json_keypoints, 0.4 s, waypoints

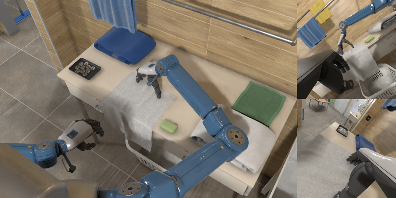R 786 -398 899, 2 1 -100, 84 54 2, 136, tips 23 -12 175, 30 149 177, 6 149 178, -18 150 173, -40 147 146. L 519 -100 904, 30 -31 -90, -64 64 -43, 40, tips 22 -36 177, 30 -97 178, 5 -97 178, -18 -98 173, -39 -101 155. Camera -199 -312 2051, 62 -5 -79, -16 -98 -7
{"right": {"points": [784.0, -399.8, 1019.0, 720.3, -440.2, 897.3, 852.0, -356.2, 900.8], "thumb": [22.5, -12.5, 174.7], "index": [29.9, 148.5, 177.0], "middle": [6.1, 149.1, 177.9], "ring": [-17.8, 149.8, 172.7], "little": [-39.9, 147.1, 145.8]}, "left": {"points": [483.0, -63.0, 1012.6, 499.9, -80.3, 891.2, 538.2, -118.9, 917.0], "thumb": [21.5, -35.7, 176.7], "index": [30.1, -97.2, 178.5], "middle": [5.2, -97.2, 177.8], "ring": [-17.5, -98.0, 172.5], "little": [-39.3, -100.8, 155.3]}}

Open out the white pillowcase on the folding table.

{"right": {"points": [813.3, -442.2, 1015.2, 749.8, -482.4, 893.3, 881.5, -398.3, 897.2], "thumb": [21.1, -10.6, 175.1], "index": [30.0, 148.4, 177.0], "middle": [5.7, 148.5, 178.1], "ring": [-17.8, 149.7, 172.7], "little": [-39.9, 147.0, 145.9]}, "left": {"points": [483.5, -63.4, 1012.3, 500.4, -80.8, 891.0, 538.6, -119.3, 916.7], "thumb": [21.3, -34.9, 176.4], "index": [30.1, -97.1, 179.0], "middle": [5.3, -97.4, 178.6], "ring": [-18.1, -98.0, 172.3], "little": [-38.6, -100.7, 155.2]}}
